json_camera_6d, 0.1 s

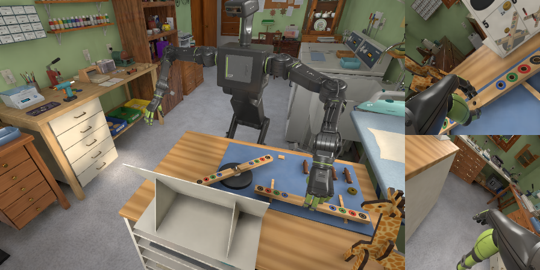R -296 -99 1312, 3 83 56, -54 48 -69, 96, tips 15 -12 123, 21 106 124, 4 106 125, -13 107 122, -28 104 102. L 381 241 731, 3 83 56, 36 -53 77, 25, tips 15 -23 124, 23 -63 125, 6 -63 125, -10 -41 57, -21 -41 52. Base. Camera 1503, -3 -83 -56
{"right": {"position": [-0.296, -0.099, 1.312], "rotation": [0.843, 0.278, -0.460, -0.537, 0.484, -0.691], "gripper": 0.096, "thumb": [0.015, -0.012, 0.123], "index": [0.021, 0.106, 0.124], "middle": [0.004, 0.106, 0.125], "ring": [-0.013, 0.107, 0.122], "little": [-0.028, 0.104, 0.102]}, "left": {"position": [0.381, 0.241, 0.731], "rotation": [-0.932, -0.177, 0.316, 0.361, -0.529, 0.768], "gripper": 0.025, "thumb": [0.015, -0.023, 0.124], "index": [0.023, -0.063, 0.125], "middle": [0.006, -0.063, 0.125], "ring": [-0.010, -0.041, 0.057], "little": [-0.021, -0.041, 0.052]}, "base": [0.000, 0.000, 0.000]}

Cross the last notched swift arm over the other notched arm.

{"right": {"position": [-0.296, -0.099, 1.312], "rotation": [0.843, 0.278, -0.460, -0.537, 0.484, -0.691], "gripper": 0.096, "thumb": [0.015, -0.012, 0.123], "index": [0.021, 0.106, 0.124], "middle": [0.004, 0.106, 0.125], "ring": [-0.013, 0.107, 0.122], "little": [-0.028, 0.104, 0.102]}, "left": {"position": [0.381, 0.221, 0.718], "rotation": [-0.933, -0.177, 0.314, 0.360, -0.530, 0.768], "gripper": 0.010, "thumb": [0.017, -0.046, 0.118], "index": [0.022, -0.051, 0.121], "middle": [0.006, -0.052, 0.121], "ring": [-0.011, -0.042, 0.056], "little": [-0.021, -0.041, 0.052]}, "base": [0.000, 0.000, 0.000]}
